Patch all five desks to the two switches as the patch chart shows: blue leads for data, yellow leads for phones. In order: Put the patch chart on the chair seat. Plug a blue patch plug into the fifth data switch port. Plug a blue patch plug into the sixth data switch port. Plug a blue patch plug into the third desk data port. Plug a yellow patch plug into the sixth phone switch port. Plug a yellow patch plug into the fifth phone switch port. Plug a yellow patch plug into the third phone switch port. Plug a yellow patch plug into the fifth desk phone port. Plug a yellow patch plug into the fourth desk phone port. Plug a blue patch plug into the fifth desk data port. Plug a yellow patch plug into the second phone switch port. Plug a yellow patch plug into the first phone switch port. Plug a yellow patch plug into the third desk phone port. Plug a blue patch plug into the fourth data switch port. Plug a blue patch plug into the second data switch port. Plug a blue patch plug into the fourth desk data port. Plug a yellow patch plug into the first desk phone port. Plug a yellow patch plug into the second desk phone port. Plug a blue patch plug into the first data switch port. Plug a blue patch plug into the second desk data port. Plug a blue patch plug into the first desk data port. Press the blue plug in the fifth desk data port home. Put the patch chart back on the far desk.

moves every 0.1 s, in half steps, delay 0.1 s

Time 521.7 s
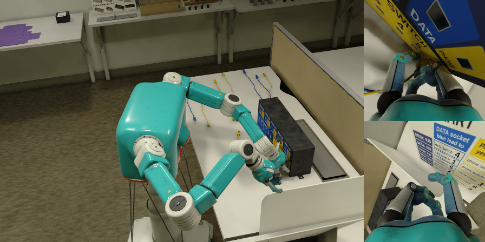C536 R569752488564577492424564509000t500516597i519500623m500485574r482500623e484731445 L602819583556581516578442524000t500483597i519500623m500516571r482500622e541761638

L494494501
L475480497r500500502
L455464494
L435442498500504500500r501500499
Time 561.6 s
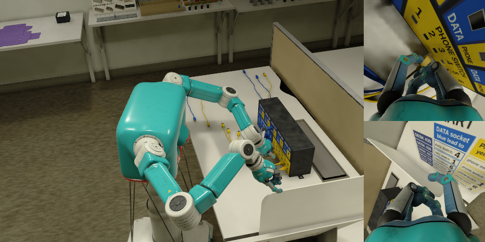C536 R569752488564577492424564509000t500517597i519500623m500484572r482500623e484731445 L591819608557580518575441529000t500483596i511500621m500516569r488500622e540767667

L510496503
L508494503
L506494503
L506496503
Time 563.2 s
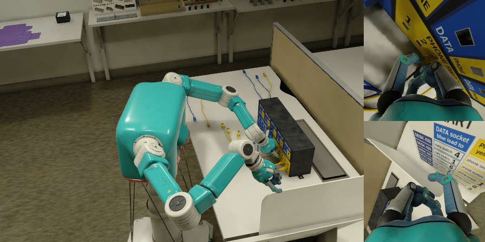C536 R569752488564577492424564509000t500516597i519500623m500484572r482500623e484731445 L596819609557581516576441529000t500483596i511500621m500516569r488500622e540766667

L513500506
L510498503
hold
L500496502
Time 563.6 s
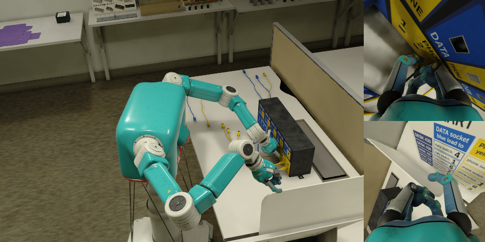C536 R569752488564577492424564509000t500517597i519500623m500484572r482500623e484731445 L598819609557581516575441529000t500483596i510500620m500516569r489500621e541765667

L494496501
L494496501
L494496501
hold
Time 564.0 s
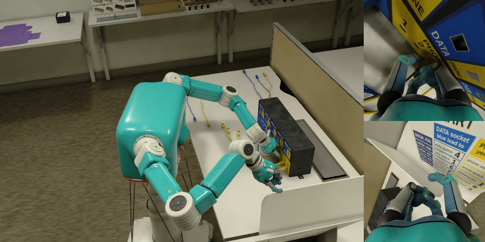C536 R569752488564577492424564509000t500517597i519500623m500484571r482500623e484731445 L597819609557581517575441529000t500483596i511500621m500516569r488500622e541765667

hold
Li502500499r498500499
Li507500500r493500500
Li507500499r493500499
R498498500 Li507500499r493500499
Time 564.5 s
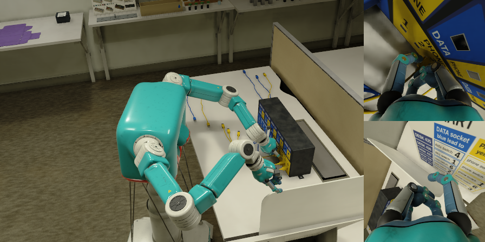C536 R569752488564577492424564509000t500517597i519500623m500484572r482500623e484731445 L597819609557581517575441529000t500483596i515500621m500516569r484500622e541765667

Li505500501r497500501
Li502500502r500500502
Li499500503m500500507
Lr502500501
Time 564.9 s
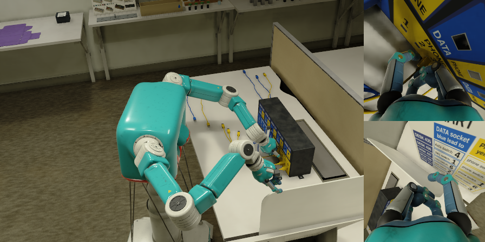C536 R569752488564577492424564509000t500517597i519500623m500484572r482500623e484731445 L597819609557581517575441529000t500483596i520500622m500516569r480500623e541765667

hold
hold
hold
L481486496
L461474493
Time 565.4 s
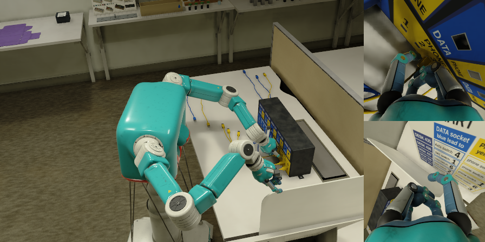C536 R569752488564577492424564509000t500516596i519500623m500484572r482500623e484731445 L597819609557581517575441529000t500483596i518500623m500516569r481500623e541765667

L444454491
L437438494502498500500
L432426502504490498500
L433426512506482497500e512468499
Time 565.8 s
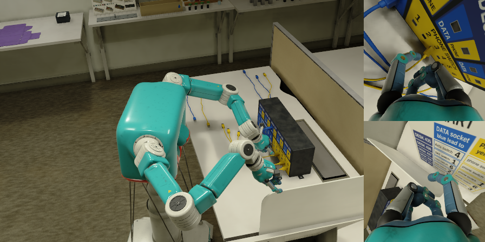C536 R569752488564577492424564509000t500517597i519500623m500484572r482500623e484731445 L586811607557580517575441529000t500483596i518500623m500516569r481500623e541763669

L442434519508480497500e518450496
L454446522507480495500e517444494
L466460518506484497500e513450494
L478472515504488498500e509460495
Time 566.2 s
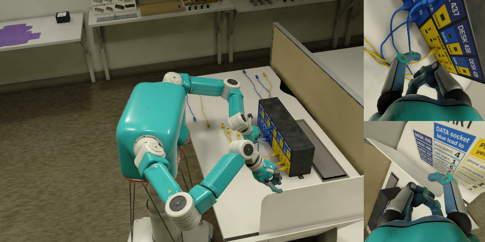C536 R569752488564577492424564509000t500517597i519500623m500484571r482500623e484731445 L574797611557578528569437536000t500483596i518500623m500516569r481500623e544754669

L487484510e505474495
L494492503e502492498
hold
hold
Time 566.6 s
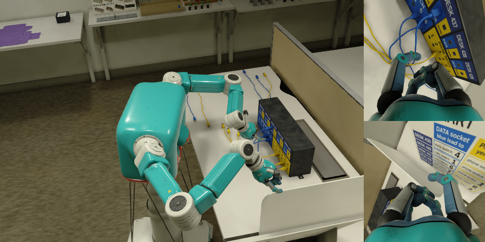C536 R569752488564577492424564509000t500517597i519500623m500484572r482500623e484731445 L571794613556576532566435539000t500482596i518500623m500516569r481500623e545749668

B500500501
B500500511
B500500528
R498496502 L498496502500498500500 B500501545
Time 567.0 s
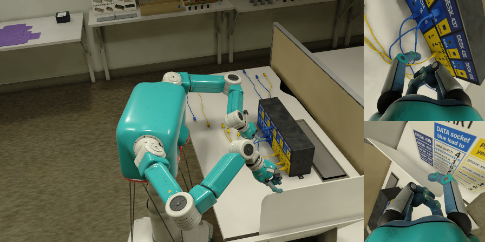C536 R570752489564577492424564509000t500517597i519500623m500484571r482500623e485731446 L570794614555576533566436539000t500483596i518500623m500516569r481500623e545749669

R500496504 B500502554
L500498502 B500504554
B500505544
B500507526
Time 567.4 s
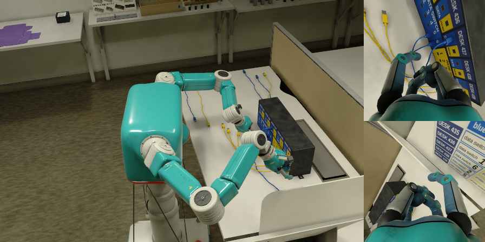C536 R583752506564577502423564497000t500517596i519500623m500484572r482500623e506731451 L565794631550577541559436549000t500483596i518500623m500516569r481500623e532749680

R496498498
R494496496 L498496496
R494496498 L498496498
hold
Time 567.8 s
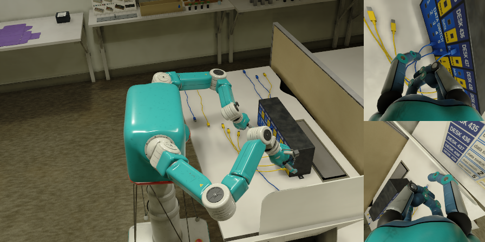C536 R587752512564577505424564494000t500517597i519500623m500484571r482500623e512731453 L563794635548577543557436552000t500482596i518500623m500516569r481500623e528749684

hold
hold
hold
hold
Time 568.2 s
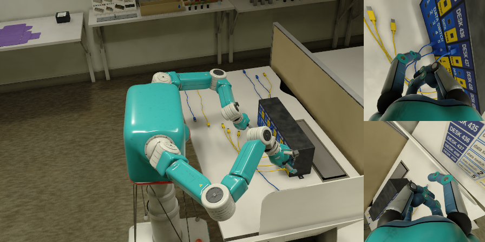C536 R587752512564577505424564494000t500517597i519500623m500484571r482500623e512731453 L563794635548577543556436552000t500483596i518500623m500516569r481500623e528749683

hold
L482498519500492500500e497484516 B500500500
L465500541500484500500e494466530
L447514562500474500500e491454537
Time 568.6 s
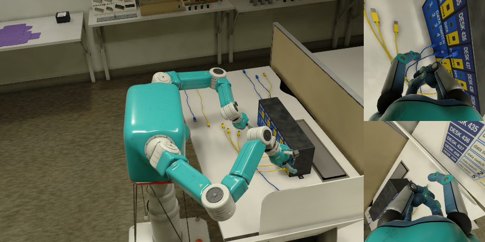C536 R587752512564577505424564494000t500517597i519500623m500484571r482500623e512731453 L561794638546577545554436554000t500482596i518500623m500516569r481500623e527748684

L434532575500466500500e487454539
R498496500 L431544583500460500500e485456535
L433552583500458500500e488460525
R498498500 L433554583500462500500e486464527
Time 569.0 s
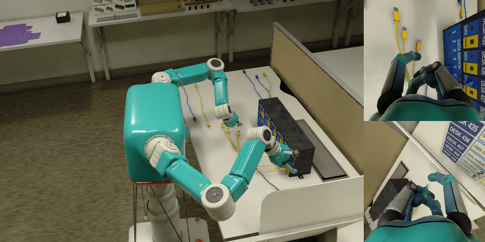C536 R587752512564577505424564494000t500517597i519500623m500484571r482500623e512731453 L547802655533576555538435566000t500483596i518500623m500516569r481500623e525738692

L433552581500468500500e479486536
L446550570500476502500e475512540
L461548557500484502500e475524538
L483540539e484518523
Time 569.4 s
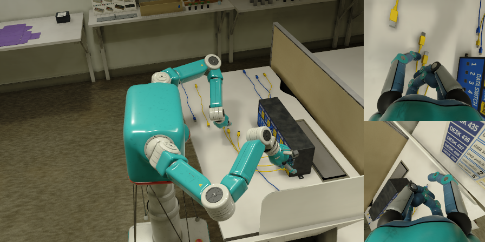C536 R587752512564577505424564494000t500517597i519500623m500484571r482500623e512731453 L534815671520577561524436573000t500483596i518500623m500516569r481500623e521735699

L496530520e493516509
L501514508
hold
hold
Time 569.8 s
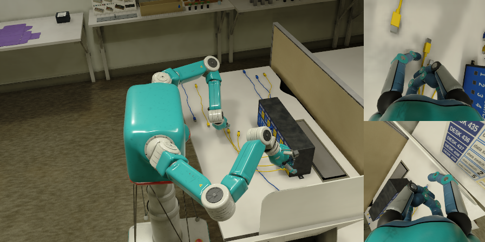C536 R587752512564577505424564494000t500517597i519500623m500484571r482500623e512732453 L533820675519576561523436573000t500482596i518500623m500516569r481500623e518739703

hold
L504504520
L509512541
L509518543
L508522531
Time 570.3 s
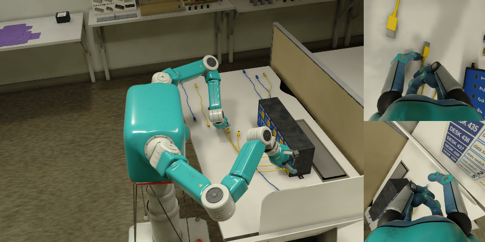C536 R587752512564577505424564494000t500517597i519500623m500484571r482500623e512732453 L534822680519576562523436573000t500483596i518500623m500516569r481500623e516739705

L505520516
L502516506
hold
L500500498
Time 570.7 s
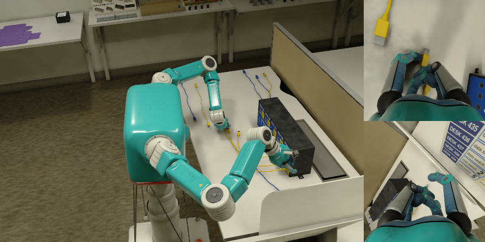C536 R587752512564577505424564494000t500517597i519500623m500484571r482500623e512732453 L536827684519576562523436573000t500482596i518500623m500516569r481500623e514741707

hold
Lm500500507
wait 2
L498496500
L498494500i501500499
hold
